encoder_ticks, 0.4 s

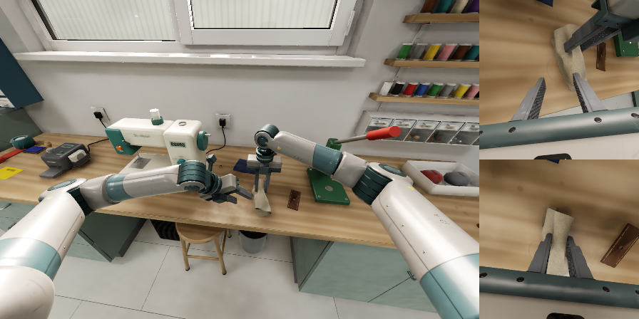R joints 76 15 -77 83 -104 97 -115, 652 -23 44, -1 0 -100, 1 -100 0, 28. L joints 64 42 -73 128 53 -68 91, 565 53 74, 40 -48 -78, -1 -85 52, 56. Torso joints 628. Base. Camera 142 13 587, 79 9 -61, 11 -99 0
2918,2217,1167,2989,866,3150,743,28,2775,2522,1217,3508,2648,1275,3078,56,628,0,0,2048

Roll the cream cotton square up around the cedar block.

2913,2173,1146,2953,845,3149,755,25,2793,2321,1073,3582,2332,901,3226,73,628,0,0,2048
